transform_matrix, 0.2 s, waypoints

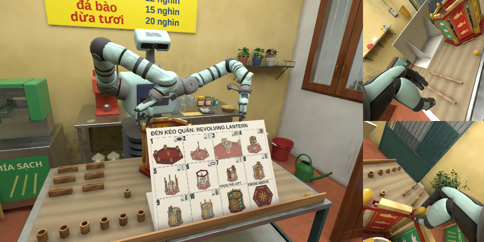R 462 -145 210, 10 -7 -99, 0 -100 7, 3, tips 13 28 104, 13 50 105, 6 38 52. L 410 367 192, 0 0 -100, -87 50 0, 29, tips 12 -19 104, 17 -60 106, 3 -60 105. Base. Camera 1237 -321 510, -87 38 -33, 39 92 3
right matrix: 0.995 -0.001 0.104 0.462 0.006 -0.998 -0.067 -0.145 0.104 0.067 -0.992 0.210; gripper: 0.003; thumb: 0.013 0.028 0.104; index: 0.013 0.050 0.105; middle: 0.006 0.038 0.052
left matrix: -0.498 -0.867 0.002 0.410 -0.867 0.498 -0.002 0.367 0.000 -0.003 -1.000 0.192; gripper: 0.029; thumb: 0.012 -0.019 0.104; index: 0.017 -0.060 0.106; middle: 0.003 -0.060 0.105
base: 0.000 0.000 0.000

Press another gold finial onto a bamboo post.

right gripper: 0.000; thumb: 0.014 0.038 0.101; index: 0.014 0.040 0.101; middle: 0.005 0.038 0.053
left matrix: -0.498 -0.867 0.001 0.410 -0.867 0.498 -0.001 0.367 0.000 -0.001 -1.000 0.192; thumb: 0.012 -0.018 0.104
